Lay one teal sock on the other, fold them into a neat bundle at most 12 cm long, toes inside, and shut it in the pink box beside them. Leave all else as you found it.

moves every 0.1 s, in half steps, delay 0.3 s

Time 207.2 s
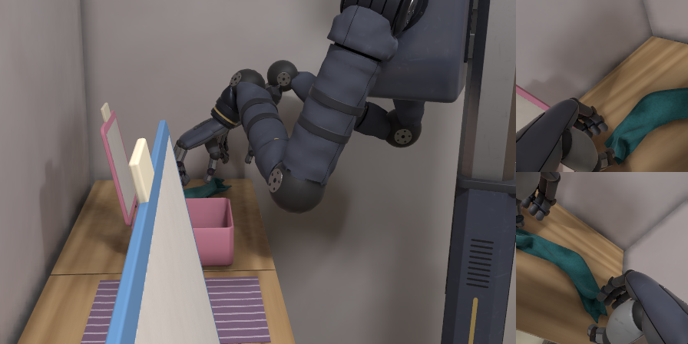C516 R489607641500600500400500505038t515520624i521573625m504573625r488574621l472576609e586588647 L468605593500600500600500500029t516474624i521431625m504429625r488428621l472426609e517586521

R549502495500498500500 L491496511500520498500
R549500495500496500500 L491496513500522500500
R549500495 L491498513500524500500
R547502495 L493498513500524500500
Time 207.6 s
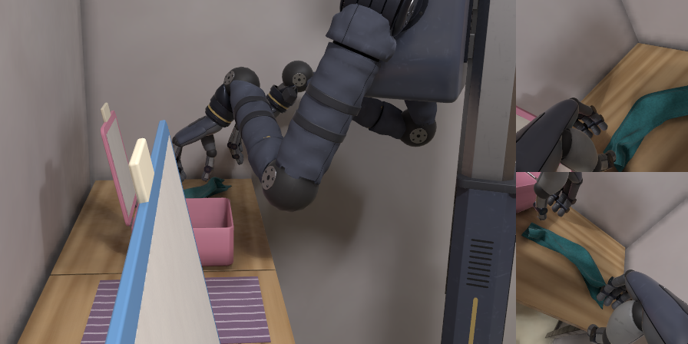C516 R498607640500600500400500504038t515520624i521573625m504573625r488574621l472576609e595588647 L466604595501600500599499486033t515477624i521430625m504429626r488428621l472426609e514585520

R545502496500498498500 L493498513500524500500
R542500498 L492498515500526500500
R538500498500498500500 L492500517500528500500
R530502497500498500500 L492500517502528500500
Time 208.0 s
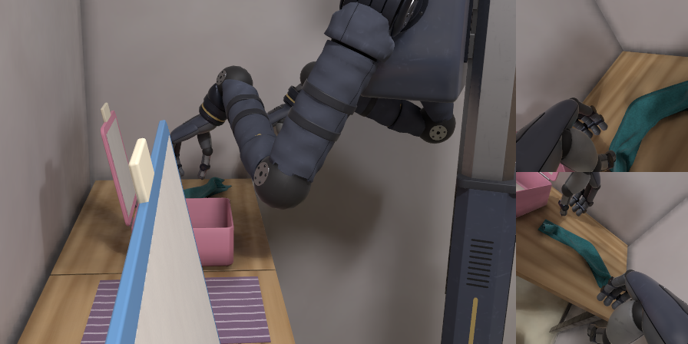C516 R508607639500600501400500502038t515520624i521573625m504573625r488574621l472576609e606586647 L465603598501600499595499469033t515477624i521430625m504429626r488428621l472426609e510583518

R524500498 L492500517502528500500
R514500499 L494500518500530500500
L496500520500530500500
L498500522500530500500
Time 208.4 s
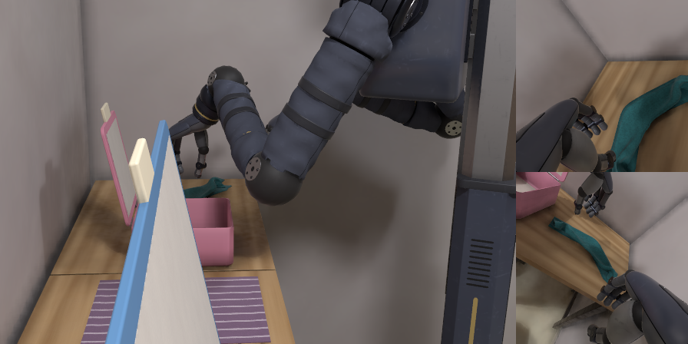C516 R516607638500600501400500500038t515520624i521573625m504573625r488574621l472576609e615583648 L463603602500600499587499451033t515477624i521430625m504429626r488428621l472426609e507581517

L498502522500532500500e474484495
L498502524502532500500
L500502524502532500500
L501502526500532500500
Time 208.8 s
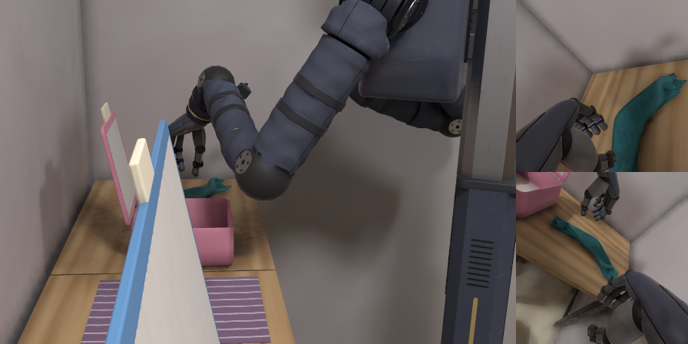C516 R517607638500600501400500500038t515520624i521573625m504573625r488574621l472576609e617582648 L462603606500600499573499432033t515477624i521430625m504429626r488428621l472426609e503579516

L501502526500532500500
L503502526502534500500
L505502527502534500500
L505502527500532500500
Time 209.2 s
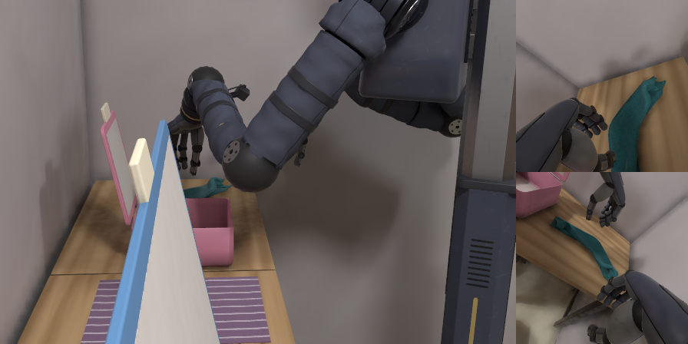C516 R517607638501600501400501500038t515520624i521573625m504573625r488574621l472576609e617582648 L462604611500600499555499417033t515477624i521430625m504429626r488428621l472426609e498576517

L505502527500532498500
L505504527500532498500
L505504527500532500500
L507504527502530500500
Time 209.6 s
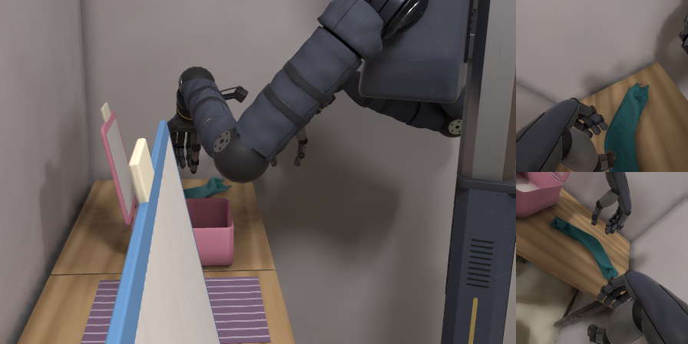C516 R517607638501600501400501500038t515520624i521573625m504573625r488574621l472576609e617582648 L463604617499600499533499406033t515477624i521430625m504429626r488428621l472426609e494572519

L509504527502530500500
L509506527500530500500
L511508529500530500500
L513508529500528500500
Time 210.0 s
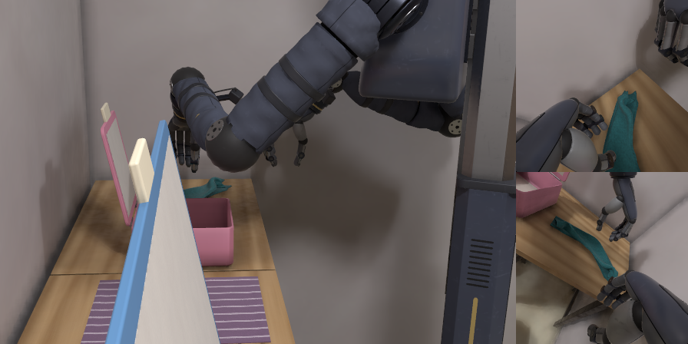C516 R517607638501600501400501500038t515520624i521573625m504573625r488574621l472576609e617582648 L465605623500600499510500401033t515477624i521430625m504429626r488428621l472426609e490569524

L515508530500528500500
L513508527500526500500
L513510527500526500500
L513510527500524500500
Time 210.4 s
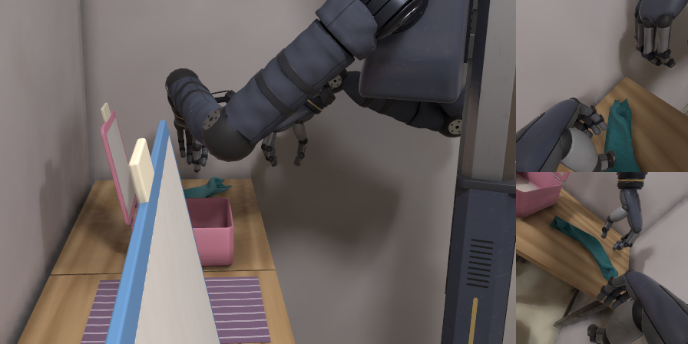C516 R517607638501600501400501500038t515520624i521573625m504573625r488574621l472576609e617582648 L467607629499600499488499401033t515477624i521430625m504429626r488428621l472426609e488567531

L515512528500524500500
L514512525500522500500
L514510525502520500500
L514510523500520500500
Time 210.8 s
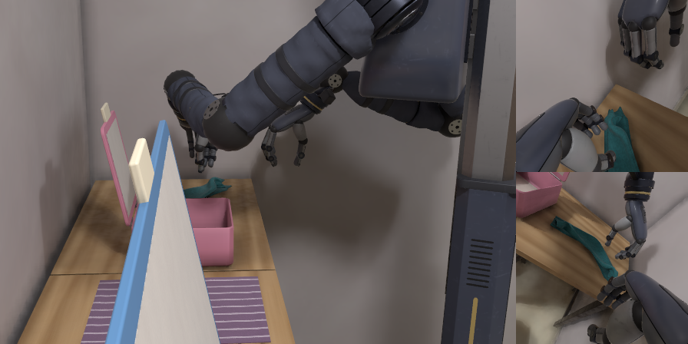C516 R517607638501600501400501500038t515520624i521573625m504573625r488574621l472576609e617582648 L470609635499600499470499405033t515477624i521430625m504429626r488428621l472426609e488564539

L512510521500520500500e497480532
L512508521500518500500e495478530
L510508519500514500500e497480528
L510506517500512500500e501482526
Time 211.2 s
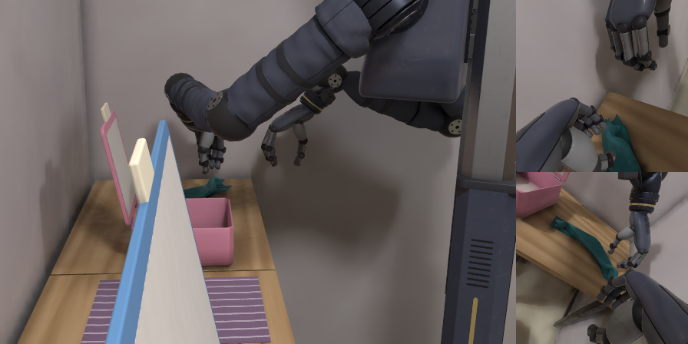C516 R517607638501600501400501500038t515520624i521573625m504573625r488574621l472576609e617582648 L473612641499600499455499411033t515477624i521430625m504429626r488428621l472426609e489562547

L511506515500512500500e502484522
hold
hold
hold
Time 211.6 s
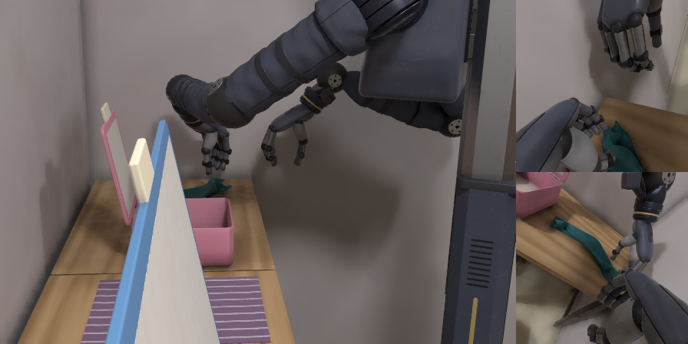C516 R517607638501600501400501500038t515520624i521573625m504573625r488574621l472576609e617582648 L475613644499600499446499416033t515477624i521430625m504429626r488428621l472426609e488557553

hold
hold
L502504504
L501508508500502498500e501490510
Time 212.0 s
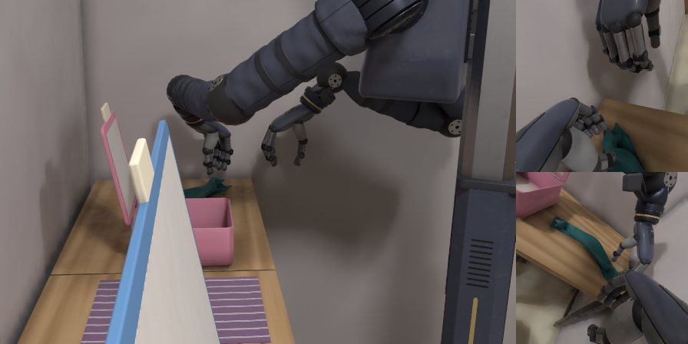C516 R517607638501600501400501500038t515520624i521573625m504573625r488574621l472576609e617582648 L476614645499600499444499417033t515477624i521430625m504429626r488428621l472426609e488556555

L503510508e501490512
L501512506e499492508
L503514506e501494508
L503516506e503494510
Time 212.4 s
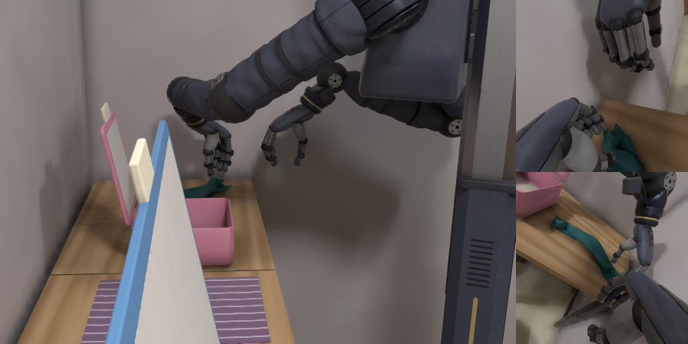C516 R517607638501600501400501500038t515520624i521573625m504573625r488574621l472576609e617582648 L476615646500600500443499418033t515477624i521430625m504429626r488428621l472426609e489555556

L502516504502500498500e503496508
L500516500e502498504
L500512500e500496504
L500510500e500496504
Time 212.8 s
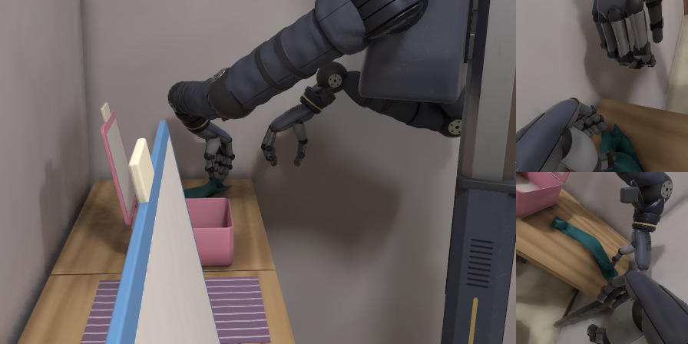C516 R517607638501600501400501500038t515520624i521573625m504573625r488574621l472576609e617582648 L477618648500600500443500418033t515477624i521430625m504429626r488428621l472426609e489554558

L500506500
hold
hold
hold
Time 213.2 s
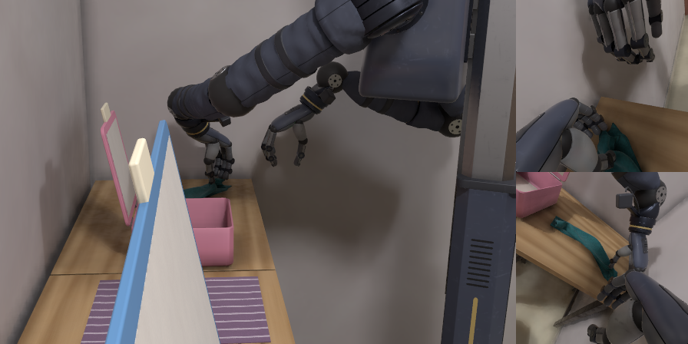C516 R517607638501600501400501500038t515520624i521573625m504573625r488574621l472576609e617582648 L477621648501600500443501418033t515477624i521430625m504429626r488428621l472426609e489553559

hold
L500504500
L500508500
L500508500
L500506500
L500508500
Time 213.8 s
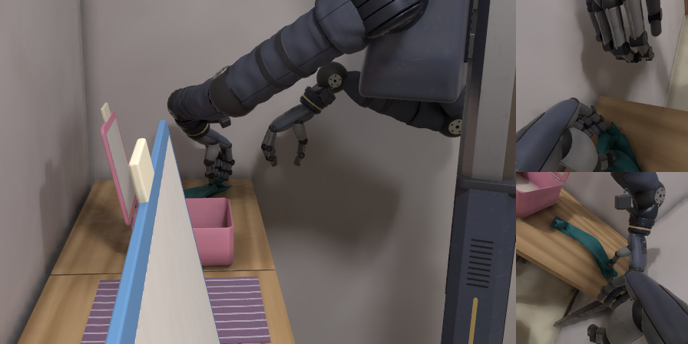C516 R517607638501600501400501500038t515520624i521573625m504573625r488574621l472576609e617582648 L477621647501600500443501418033t515477624i521430625m504429626r488428621l472426609e489553559

L500508500
L500508500
L500508500
L500508498
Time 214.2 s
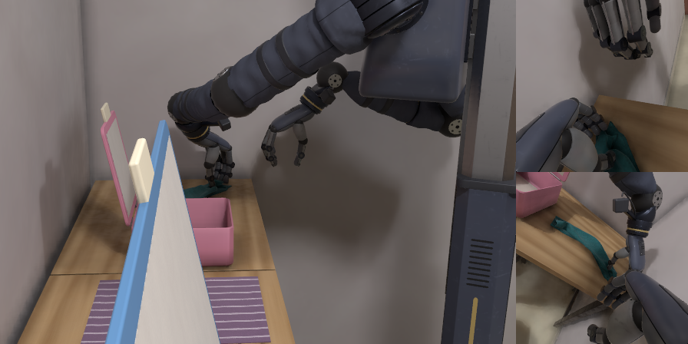C516 R517607638501600501400501500038t515520624i521573625m504573625r488574621l472576609e617582648 L477623648501600500443501418033t515477624i521430625m504429626r488428621l472426609e490554560

L500508498
hold
hold
Lt500500501
hold
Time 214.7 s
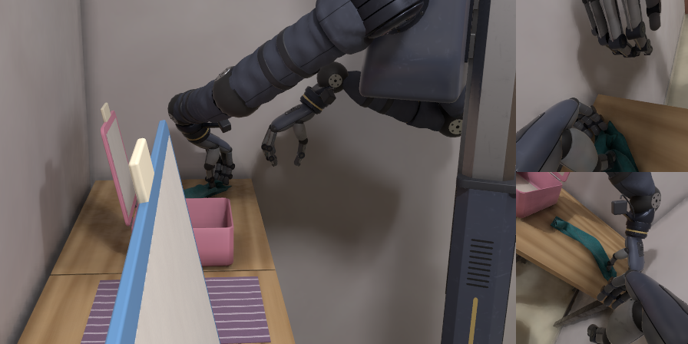C516 R517607638500600501400500500038t515520624i521573625m504573625r488574621l472576609e617582648 L477624648500600500443501418033t515477624i521430625m504429626r488428621l472426609e491554561

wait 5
Lt500494500i500504501m500505500r500505500l500506500
hold
Li500505500m500506500r500505500
Lt500493500i500507500m500506500r500505500l500505500
L500508500i500507500m500506500r500505500l500505500
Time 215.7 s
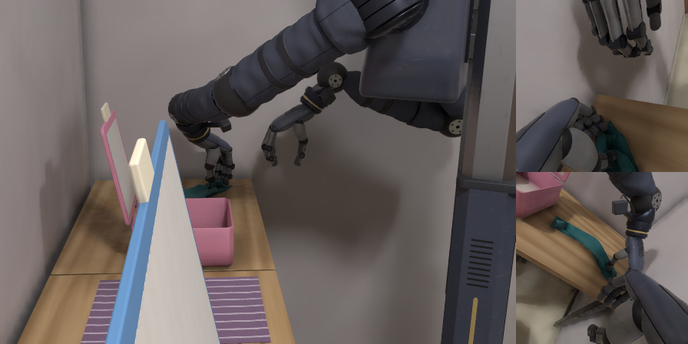C516 R517607638500600501400500500038t515520624i521573625m504573625r488574621l472576609e617582648 L477624648500600500443500418030t515476625i521431626m504431626r488431622l472429609e491554561

Lt500498500i500506500m500506500r500505500l500505500
Lt500500499i500507499m500506499r500505500l500505500
Lt500500499i500507500m500506500r500505500l500505500
L500506498i500506500m500506500r500505500l500505500
